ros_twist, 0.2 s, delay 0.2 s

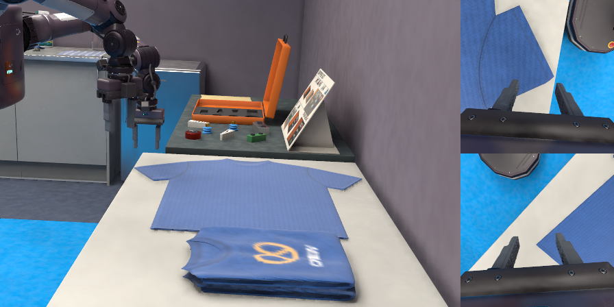R 464 -155 1041, 0 0 -100, 65 76 0, 60. L 467 259 886, 0 0 -100, -100 -1 0, 60. Base. Camera 777 -1697 1387, -2 97 -26, 100 3 4

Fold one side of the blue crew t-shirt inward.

right_twist: {linear: {x: 0.145, y: -0.085, z: -0.116}, angular: {x: 0.00, y: 0.04, z: -0.55}}
right_gripper: {position: 0.060}
left_twist: {linear: {x: 0.002, y: -0.004, z: -0.027}, angular: {x: 0.00, y: 0.00, z: 0.00}}
left_gripper: {position: 0.060}
cmd_vel: {linear: {x: 0.000, y: 0.000}, angular: {z: 0.00}}
